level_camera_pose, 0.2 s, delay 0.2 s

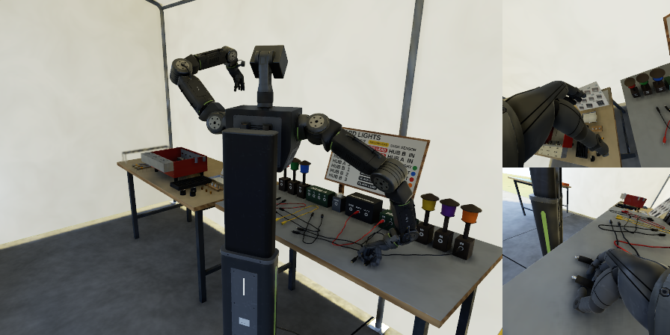R 461 748 1181, -36 86 -35, -71 0 71, 15, tips 14 20 91, 14 59 91, 5 37 63, -8 34 56, -18 33 50. L -65 105 1854, 0 100 0, -38 0 -93, 81, tips 13 10 103, 18 -89 104, 3 -90 105, -11 -90 102, -24 -88 86. Base. Camera 1570, 0 28 96, 100 0 0
R615687545464586465429500571015t500500500i500500500m500500500r500500500l500500500 L484526714500600500462500407081t500500500i500500500m500500500r500500500l500500500 B500500500

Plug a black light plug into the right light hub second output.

R615687545465587465429500571015l500500499
